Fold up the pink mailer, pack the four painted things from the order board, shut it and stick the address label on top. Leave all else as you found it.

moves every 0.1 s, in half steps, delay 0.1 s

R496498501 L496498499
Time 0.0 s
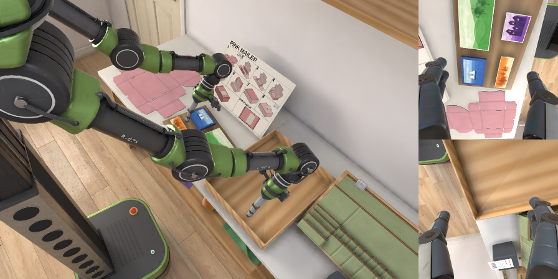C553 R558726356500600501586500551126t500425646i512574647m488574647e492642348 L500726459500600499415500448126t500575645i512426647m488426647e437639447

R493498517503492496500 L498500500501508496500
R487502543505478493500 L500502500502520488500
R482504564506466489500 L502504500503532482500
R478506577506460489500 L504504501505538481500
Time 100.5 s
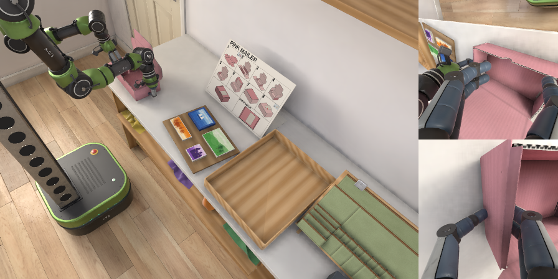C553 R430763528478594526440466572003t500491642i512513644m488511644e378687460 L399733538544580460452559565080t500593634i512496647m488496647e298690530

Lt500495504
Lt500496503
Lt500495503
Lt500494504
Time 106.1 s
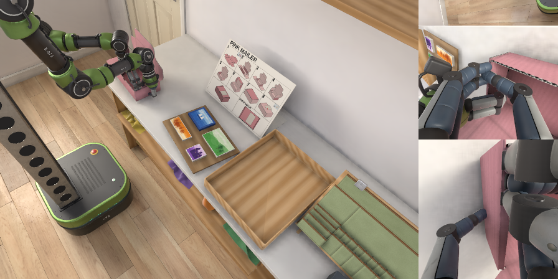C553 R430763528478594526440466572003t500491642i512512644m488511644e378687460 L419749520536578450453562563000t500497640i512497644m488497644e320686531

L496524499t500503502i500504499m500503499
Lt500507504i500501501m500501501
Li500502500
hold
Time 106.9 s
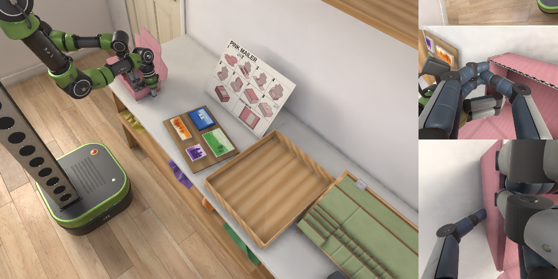C553 R430763528478594526440466572003t500491642i512512644m488511644e378687460 L419749521536578450453562563000t500496639i512493645m488493646e320686531

L491488505m500503499
L493484505m500503499
L495484503t500504502i500503499m500503499
hold
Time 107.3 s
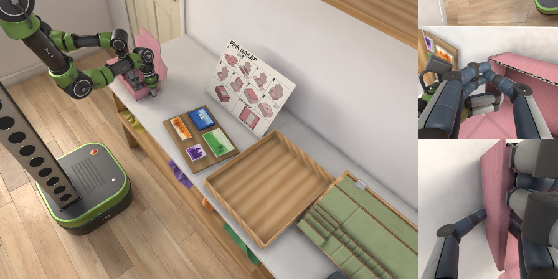C553 R430763528478594526440466572003t500490643i512512644m488511644e378688460 L418748522536579450452561563000t500500641i512495645m488495646e319687531

L498496502t500501501i500503499m500503499
L496504499i500504499
L496510499t500499500m500504498
L496514501t500499500i500505498m500505498
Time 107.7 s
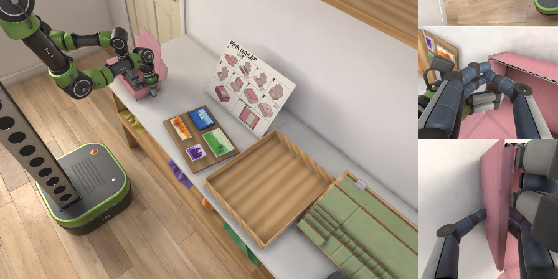C553 R430763528478594526440466572003t500490643i512512644m488511644e378687460 L418747522536579450452561563000t500500642i512496646m488496646e319686531

L495516503t500498499i500506497m500506497
L495516505t500497499i500507497m500506497
L493520507t500501501i500504498m500504498
L493524509t500503502i500503499m500503499
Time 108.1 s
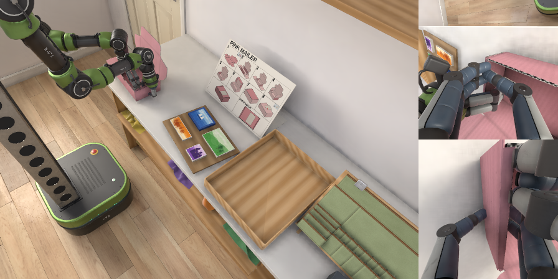C553 R430763528478594526440466572004t500490643i512512644m488511644e378687460 L417749522536578450453562563000t500499641i512495646m488495646e319686531

L493528509
L493530507
L495530505m500506498
hold
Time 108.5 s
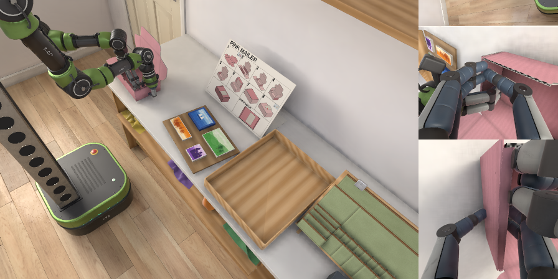C553 R430763528478594526440466572003t500490643i512511644m488510644e378687460 L416750523537578449454563562000t500501643i512489648m488489648e318687531

hold
hold
hold
R494504501496500499500 L495524505506498503500
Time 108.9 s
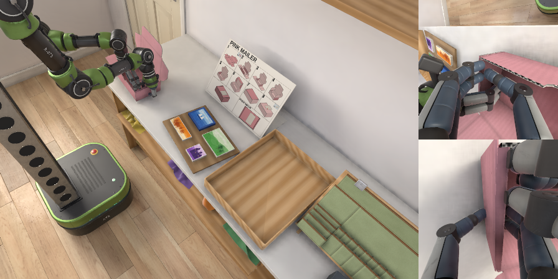C553 R430763527478594526440466572003t500490643i512511644m488510644e378687460 L417750523537577448454564562000t500502643i512486649m488486649e318687532

R494506501494500497500 L493524507
R494508501491498495500 L493524509506498501500
R493508503491498495500 L493524509508498501500
R493510503491498495500 L493524509508498501500
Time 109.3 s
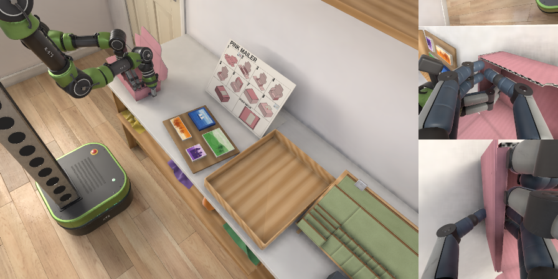C553 R430763528480595523439470573003t500490643i512511644m488510644e378687461 L416750524538577449455564562000t500502643i512485649m488486649e317687532

R494510501492500497500 L493524509508498501500
R496512501494500497500 L493526509
R496514499 L495528507508498501500
R496516499 L495528505t500499500m500513496
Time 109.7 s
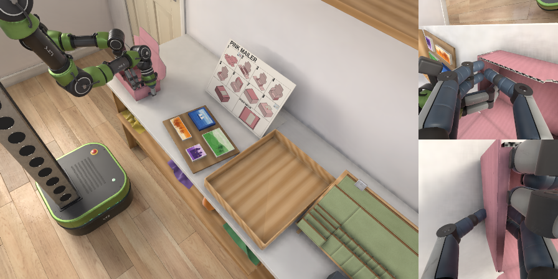C553 R430763528484597519438475574003t500490643i512511644m488510644e378687462 L415751525539577450455564563000t500502643i512489648m488484649e316687532

L497526504t500498499i500507497m500518494
R494516501 Lt500497498i500506497m500521494
L498524502503500505500t500496498i500507497
Rt500522488i500485494m500487494 Lt500496498i500507497m500523493
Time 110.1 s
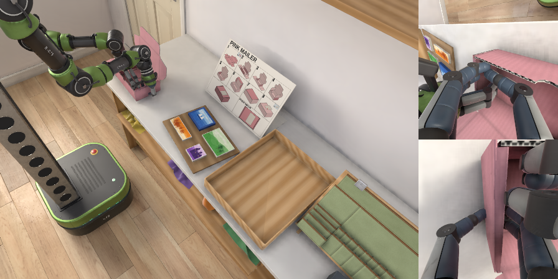C553 R430763528484597519438476574003t500490643i512511644m488510643e378687462 L415751526540577451456563564000t500502643i512495646m488479650e314688531

L500522500t500495498i500508497m500524493
hold
R494516501 Lt500494497i500509496m500525492
R494514501 L500518498t500494497
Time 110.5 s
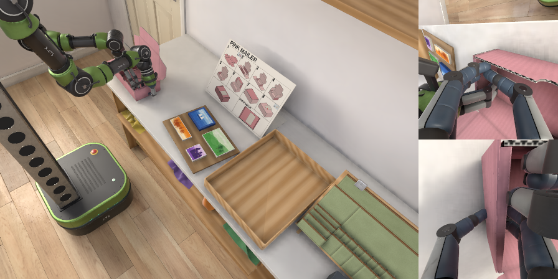C553 R430763528484597519438475575003t500492642i512512644m488511644e378687462 L415751526540577450457564564000t500501643i512495646m488480650e314688531

R494512501 L503510494t500493496i500510495m500526492
R496510501498500502500 L505500491t500493496m500525492
R496506501 L506492489t500492496i500511495m500524492
R496504499 L503486492t500492495
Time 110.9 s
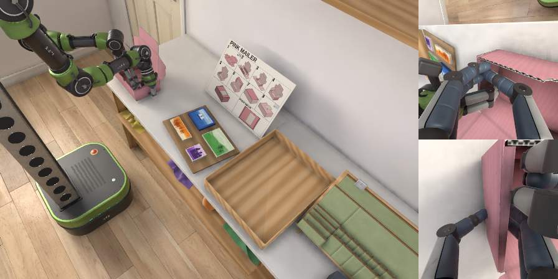C553 R430764528484597518438476575003t500492641i512513644m488512644e378687462 L415750525540577451456563564000t500500642i512496646m488488648e314688531

R496502499 L503472494t500491495i500512494m500513494
R496500501 L498464498t500490494i500512494m500512494
L494462501t500489494i500513494m500513494
L493468503i500513493
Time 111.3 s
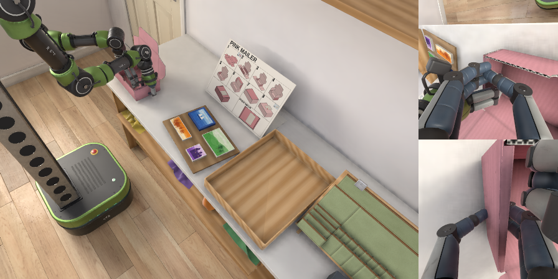C553 R430763528483597518438476575003t500492641i512513645m488512644e378687462 L416747525539579452455562565000t500500642i512496646m488496646e315688531

R496500499t500519490i500483492m500484493 Lt500488493i500514493m500514493
Lt500487493
Lt500487492i500515492m500514492
Lt500486492m500515492
L498500500t500485491i500516492
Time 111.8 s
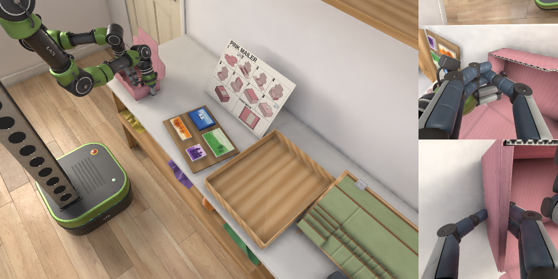C553 R430763528483597518438476575003t500492642i512513645m488512644e378687462 L415743525538579452455562565000t500499641i512497645m488497645e314688531

Rt500514493i500487495m500487495 Li500516491m500516491
Rt500505498i500495499m500496499 Lt500484490i500517491
R498498500t500499500i500501500m500501500 Lm500517491
R498496500t500499500i500501500m500501500 Lt500483489i500517490m500517490
R498494500 Li500518490m500518490
Lt500482488
Lt500482488i500518490m500519490
R498496500i500499499m500499499
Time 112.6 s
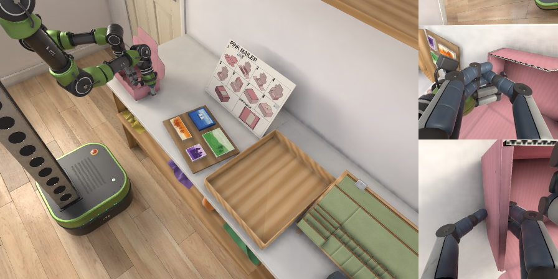C553 R430763528483597518438476575008t500490642i512515646m488515645e378687462 L415744525538579452455562565000t500499641i512498645m488498645e315688531

hold
Rt500501499 Lt500482488m500518489
Li500518490
hold
Ri500498499
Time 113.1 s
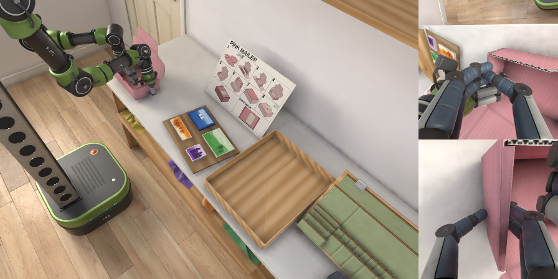C553 R430762528483597518438476575007t500490642i512515645m488515645e378687462 L415744525538579452455562565000t500499641i512499645m488499645e314688531

Rt500492501i500504500m500505500 L492492511498500500500t500485491i500514492m500514492
Rt500488503i500507501m500508501 L483482532494500499500t500502499i500499498m500499498
Rt500485503i500508501m500509501 L469470556492500499500t500521504i500484501m500484501
Rt500492503i500504502m500504502 L458462576488500498500t500522504i500478501m500478501
Ri500501501 L447464591488500498500t500524505i500481502m500479502
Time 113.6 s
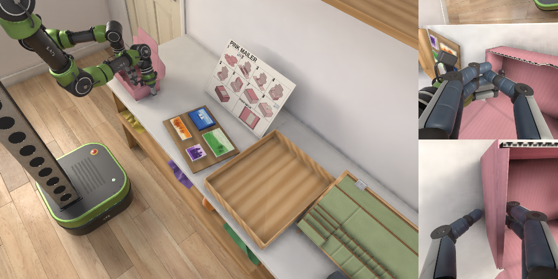C553 R430762528483597518438476575023t500480644i512521646m488521645e378687462 L413741529539577450455563563000t500501641i512496644m488496644e313688532

Rt500500501 L439470604488500496500t500514502i500487501
L434482609488500496500
L432494611491500495500
L434500613493500495500
